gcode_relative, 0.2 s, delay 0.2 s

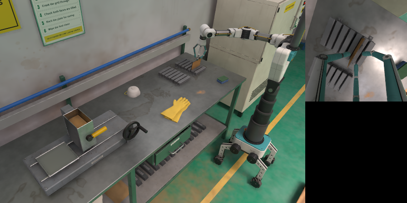R 722 -3 148, 10 -1 -99, -99 7 -10, 46, tips 0 -29 200, 26 15 200, -26 15 200. Base. Camera -269 1853 1250, 50 -60 -63, -76 -65 1

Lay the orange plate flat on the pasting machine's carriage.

G91 G1 X0.4 Y-0.2 Z-6.7 A-0.1 B0.2 C0.1 S30.7
M100 (thumb) 0.0 3.3 0.0
M100 (index) -3.1 -1.3 0.0
M100 (middle) 2.8 -1.2 0.0
